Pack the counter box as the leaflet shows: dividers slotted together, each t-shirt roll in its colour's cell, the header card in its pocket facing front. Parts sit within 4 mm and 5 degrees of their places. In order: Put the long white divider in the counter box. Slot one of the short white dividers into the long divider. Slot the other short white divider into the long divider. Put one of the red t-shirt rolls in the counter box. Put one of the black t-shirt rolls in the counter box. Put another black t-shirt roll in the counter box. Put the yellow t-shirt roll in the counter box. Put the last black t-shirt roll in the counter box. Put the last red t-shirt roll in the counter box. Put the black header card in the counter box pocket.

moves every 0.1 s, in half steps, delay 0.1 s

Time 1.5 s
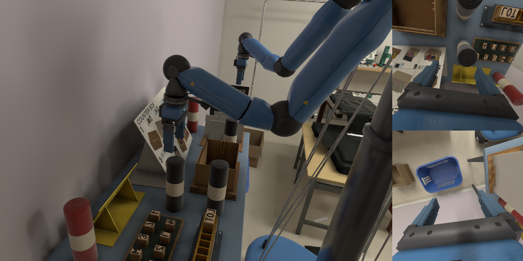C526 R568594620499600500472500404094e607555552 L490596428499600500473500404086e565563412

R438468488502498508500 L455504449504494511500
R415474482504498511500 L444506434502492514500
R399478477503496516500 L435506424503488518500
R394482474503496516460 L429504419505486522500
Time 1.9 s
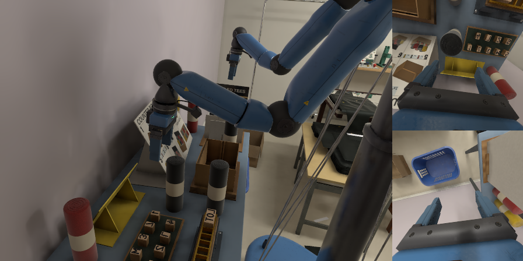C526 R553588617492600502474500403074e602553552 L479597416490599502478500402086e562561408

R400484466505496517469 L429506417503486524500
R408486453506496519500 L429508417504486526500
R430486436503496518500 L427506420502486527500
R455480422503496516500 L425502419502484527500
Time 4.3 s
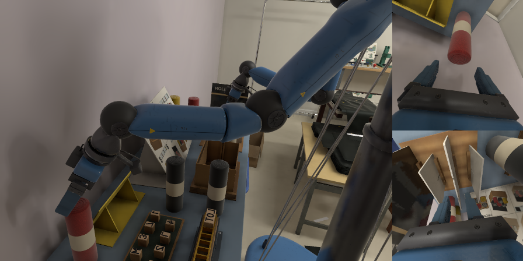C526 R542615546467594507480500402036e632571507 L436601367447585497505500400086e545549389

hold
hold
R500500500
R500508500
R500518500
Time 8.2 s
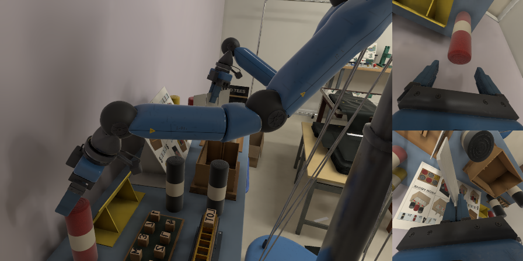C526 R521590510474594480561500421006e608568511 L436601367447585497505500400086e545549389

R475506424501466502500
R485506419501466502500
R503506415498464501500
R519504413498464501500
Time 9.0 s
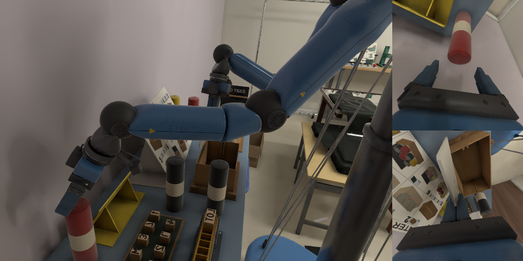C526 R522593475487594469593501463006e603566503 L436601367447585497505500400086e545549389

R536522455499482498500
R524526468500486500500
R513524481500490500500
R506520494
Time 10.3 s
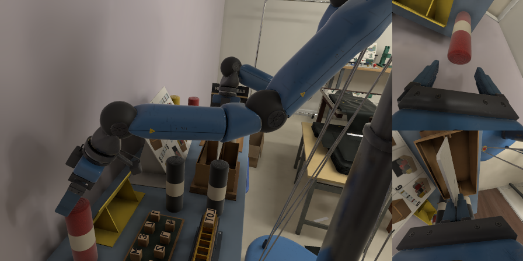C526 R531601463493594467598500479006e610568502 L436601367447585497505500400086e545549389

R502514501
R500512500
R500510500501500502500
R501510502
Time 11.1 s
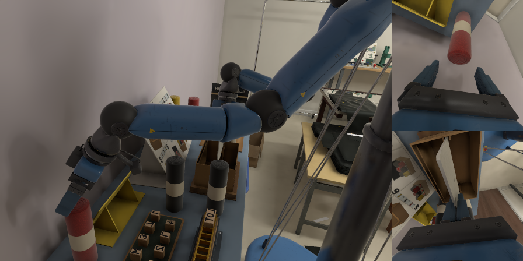C526 R531606464493594467598500479006e611568502 L436601367447585497505500400086e545549389

hold
hold
R498504501
R498512501
R498522501
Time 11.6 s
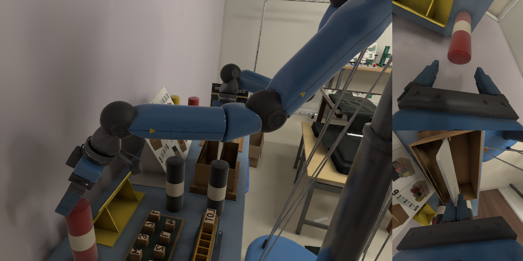C526 R531607464493594467598500479006e611568502 L436601367447585497505500400086e545549389

R498532501
R500544500
R500552500
R500554500
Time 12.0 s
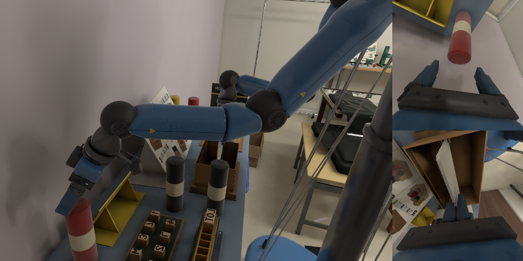C526 R531614464493594466598500479006e612568503 L436601367447585497505500400086e545549389

R500550500
R500542500
R500536500
R498528501
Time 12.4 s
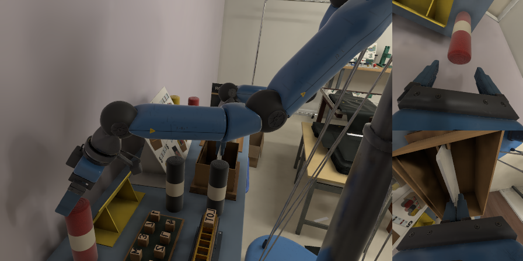C526 R531626464493594467598500479006e613569503 L436601367447585497505500400086e545549389

R498518501
R498508501
hold
hold
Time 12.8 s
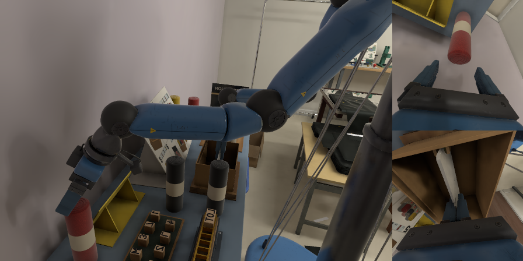C526 R531629464493594466598500479006e613569503 L437600367447585497505500400086e545549389

hold
R498500501
hold
hold
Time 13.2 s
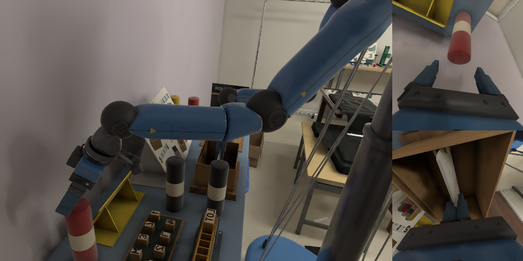C526 R531629464493594466598500479006e613569503 L436601367447585497505500400086e545549389

hold
R500500500
hold
hold
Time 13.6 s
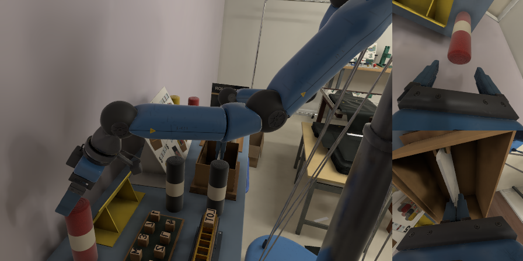C526 R531629464493594466598500479006e613569503 L436601367447585497505500400086e545549389

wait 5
R500500500500500500516
hold
hold
hold
hold
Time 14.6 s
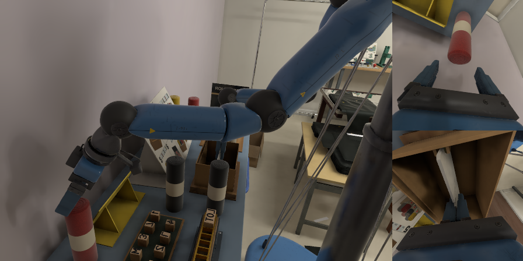C526 R531629464493594466598500479006e613569503 L436601367447585497505500400086e545549389

hold
R500498500
R500494500
R499486502
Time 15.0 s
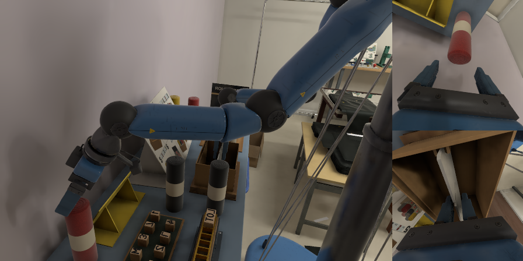C526 R531629464493594466598500479022e613569503 L436601367447585497505500400086e545549389

R498468501
R498450499500500500514
R499438502500504500500
R499434509500510500500
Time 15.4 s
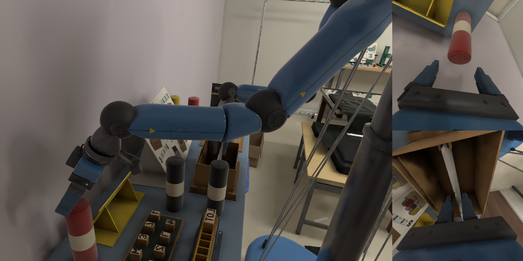C526 R531622464493594466598500479022e613569503 L436601367447585497505500400086e545549389

R500446527500518500500
R501462546499526498500
R501474556499532498500
R498480561500534500500
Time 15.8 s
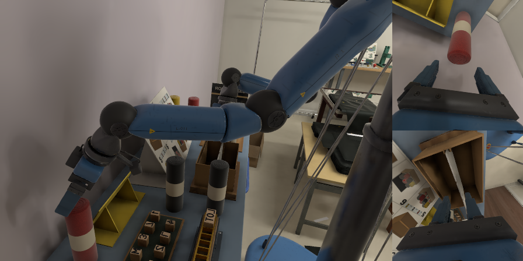C526 R531610469488594468594500467036e615569504 L436601367447585497505500400086e545549389

R500484561500534500500
R501488558502536499500
R501490556502536499500
R503492556500536500500
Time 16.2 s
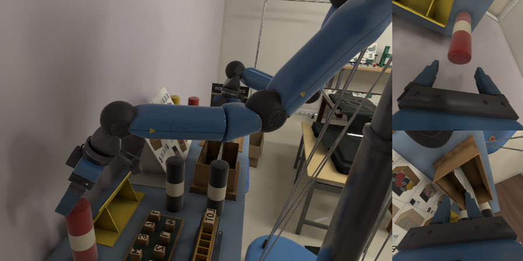C526 R530607483480594472582500443036e620570506 L436601367447585497505500400086e545549389

R503494556500536500500
R500494554500534500500
R499494552500534500500
R499494552502536499500
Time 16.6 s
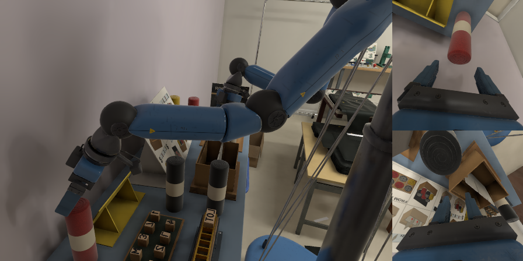C526 R531605495474594478564500423036e624570507 L436601367447585497505500400086e545549389

R499496552502536499500
R499496552500536500500
R501496552500536500500
R500496554502534499500
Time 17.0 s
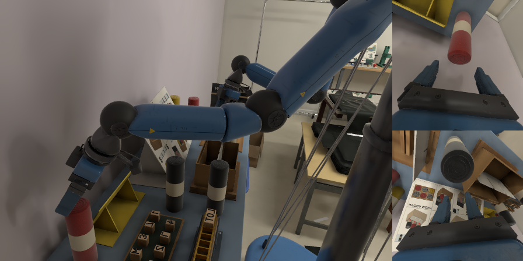C526 R530604506469594486541499409036e626570508 L436601367447585497505500400086e545549389

R499498557500534500500
R497500559501536502500
R499506559502536501500
R501510558502534499500
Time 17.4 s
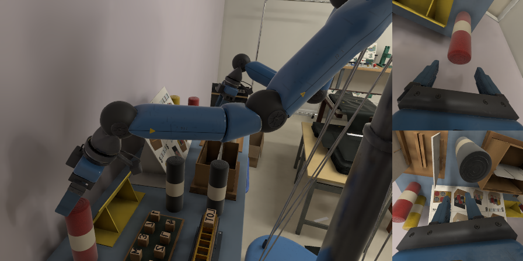C526 R530604519466594495515500401036e626570508 L436601367447585497505500400086e545549389

R501520552500532500500
R501528544500528500500
R502532533500522500500
R503530522500518500500
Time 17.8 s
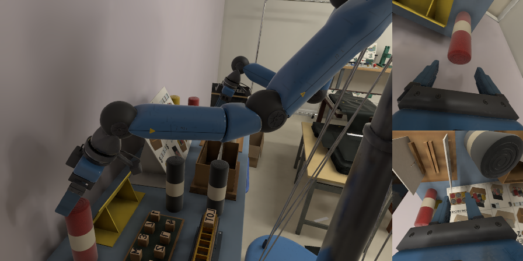C526 R530608530466594503491500400036e626570509 L436601367447585497505500400086e545549389

R504526511502512499500
R501520504502508499500
R500512500
hold
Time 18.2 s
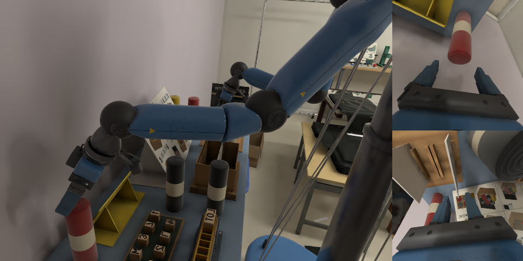C526 R531614533467594507481500402036e627570509 L436601367447585497505500400086e545549389

hold
R498508501
R498518501
R500534500
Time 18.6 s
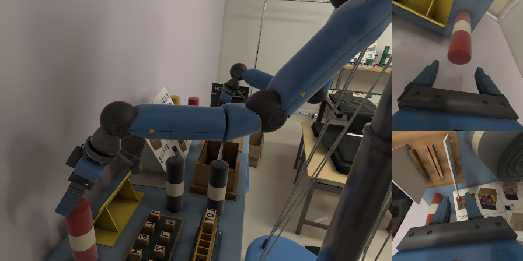C526 R531615533467594507480500402036e627570509 L436601367447585497505500400086e545549389

R500546500
R502550499
R502544499
R502532499
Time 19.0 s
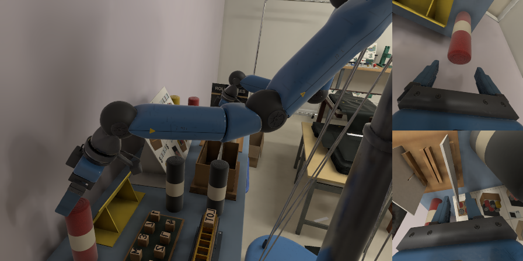C526 R530625533467594507480500402036e627571508 L436601367447585497505500400086e545549389

R502520499499502502464
R502510499
R501504502500500500500
hold
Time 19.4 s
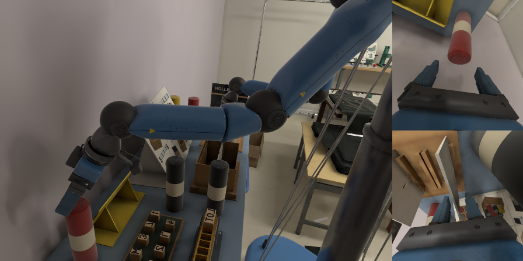C526 R531630533466594507479500402036e628571508 L436601367447585497505500400086e545549389

R500500500
hold
hold
hold
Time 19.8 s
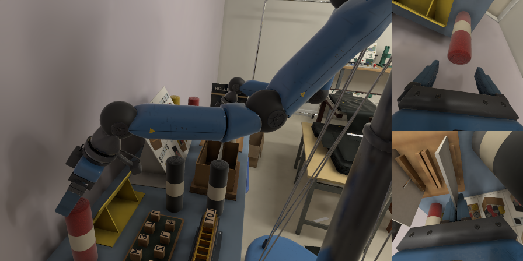C526 R530630534466594507480500402007e627571508 L436601367447585497505500400086e545549389

hold
R500490500
R500476500
R500458500
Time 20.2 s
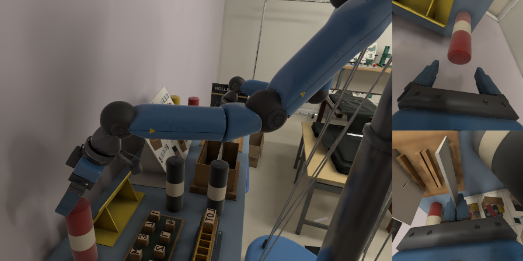C526 R530629534466594507480500402006e627571508 L436601367447585497505500400086e545549389

R502442499
R502424501
R502410501
R502400501
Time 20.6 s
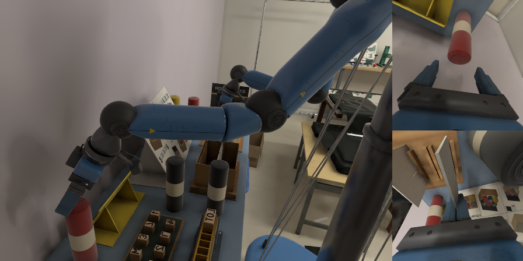C526 R531614534466594507480500402006e627571508 L436601367447585497505500400086e545549389

R500396500
R497396497
R495400489
R494410473
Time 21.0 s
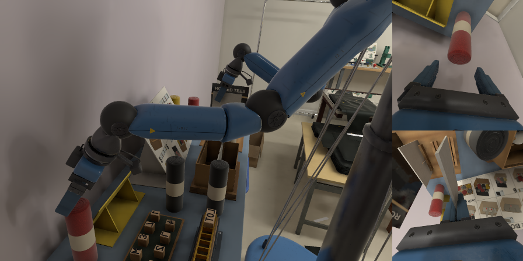C526 R531592533466594507480500402006e622570510 L436601367447585497505500400086e545549389

R494424452
R491450431
R489476416
R485496404
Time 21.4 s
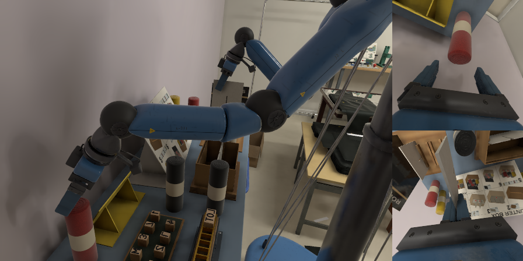C526 R529578521466594507479500402006e614569510 L436601367447585497505500400086e545549389

R485510398
R485518398
R483520398
R483520398
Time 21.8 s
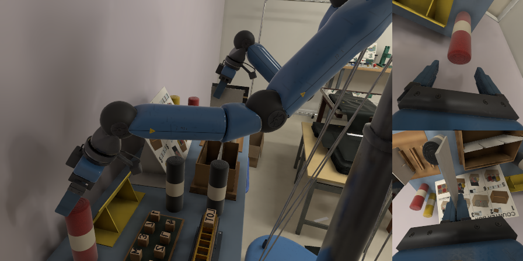C526 R526580499467594508479501402006e612569505 L436601367447585497505500400086e545549389

R483520398
R486520400
R486520402
R489524409
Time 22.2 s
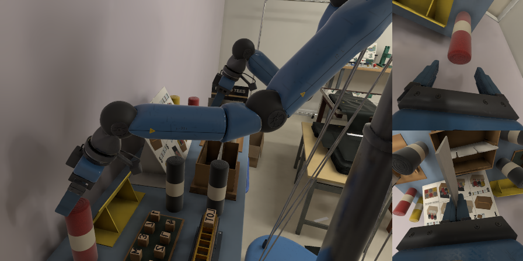C526 R522585477467594507479500402006e609567499 L436601367447585497505500400086e545549389

R490528421
R492530442
R494530460
R497526478
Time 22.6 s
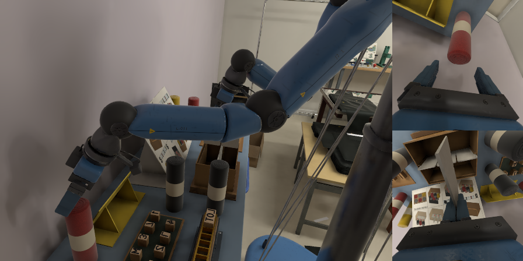C526 R520591461467594507479500402006e605566493 L436601367447585497505500400086e545549389

R500520492
R500510500
R500502500
hold
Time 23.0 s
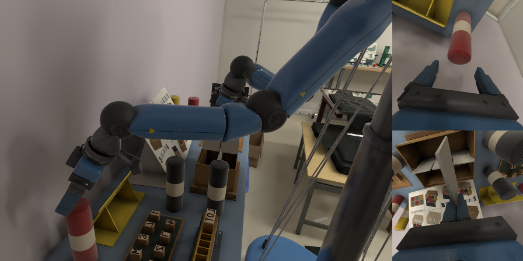C526 R520595459466594507480500402006e606566493 L436601367447585497505500400086e545549389

hold
R501502502
R501506502
R501510502
R500512500
R500512500
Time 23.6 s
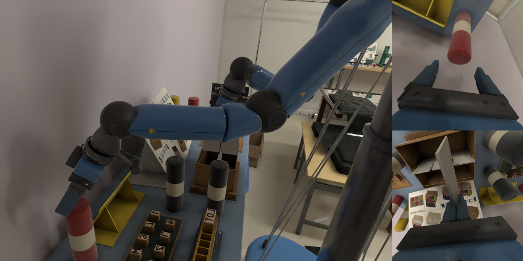C526 R520596459466594507480500402006e606566493 L436601367447585497505500400086e545549389

R500510500
R500510500
R500510500
R501510502
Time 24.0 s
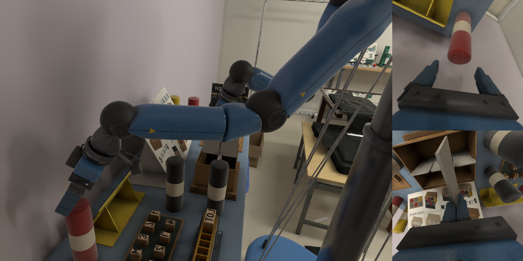C526 R520599459466594507480500402006e606566493 L436601367447585497505500400086e545549389

R501512502
R500512500
R500510500
R500510500
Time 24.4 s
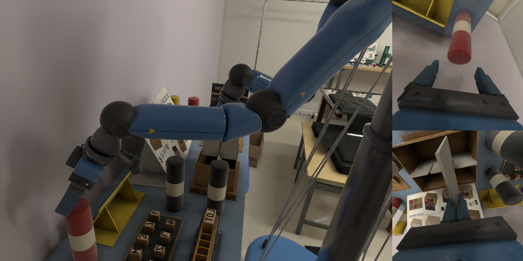C526 R520602460467594507480500402006e607566494 L436601367447585497505500400086e545549389

R500510500
R502510499
R502506499
R500502500
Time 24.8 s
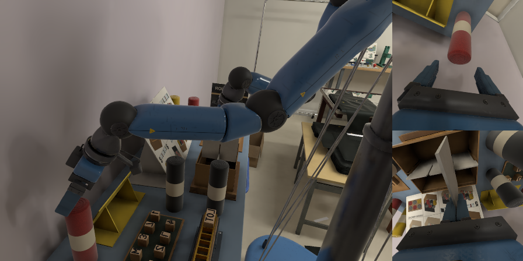C526 R520604459466594507480500402006e607566494 L436601367447585497505500400086e545549389

hold
hold
R500506500
R500514500
R500526500
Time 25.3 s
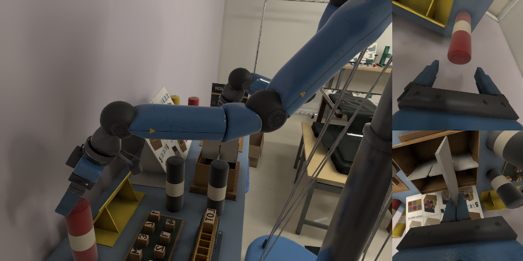C526 R520605459467594507480500402006e608566494 L436601367447585497505500400086e545549389

R502536499
R501548502
R501556502
R500558500
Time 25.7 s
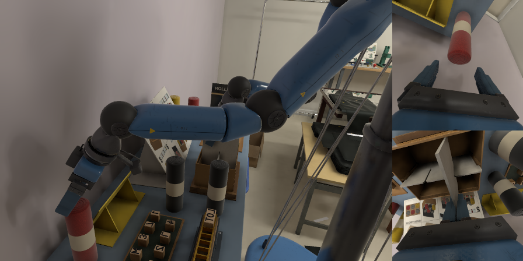C526 R520613459467594507480500402006e609567494 L436601367447585497505500400086e545549389

R500556500
R498548501
R498538501
R500528500
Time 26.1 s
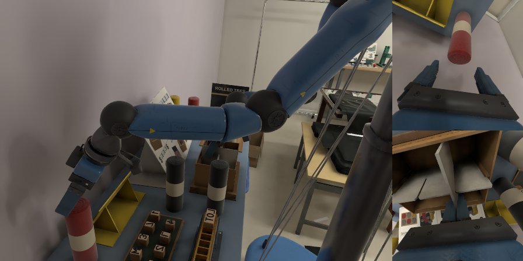C526 R520625460467594507480500402006e609567495 L436601367447585497505500400086e545549389

R500522500
R500512500
hold
hold
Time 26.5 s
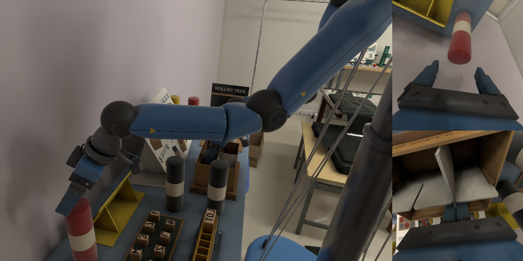C526 R520629459466594507480500402006e609567495 L436601367447585497505500400086e545549389

hold
R498500501500500500500
hold
hold
